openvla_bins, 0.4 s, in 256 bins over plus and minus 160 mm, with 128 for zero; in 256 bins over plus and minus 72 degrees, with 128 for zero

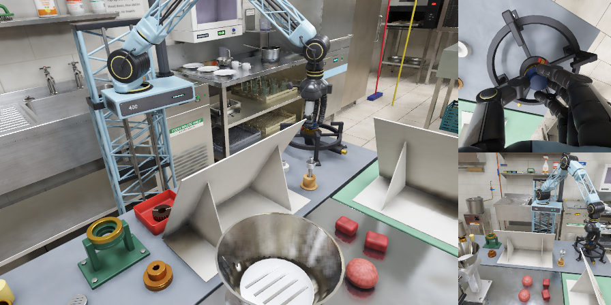R 324 -126 1169, 9 84 54, 47 -51 72, 31, tips 0 -20 173, 30 11 173, 0 34 179, -30 10 173. Camera 587, -5 -88 -48

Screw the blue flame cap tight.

126 127 131 132 192 162 27 128 128 128 128 127 128 128 128 128 128 128 128
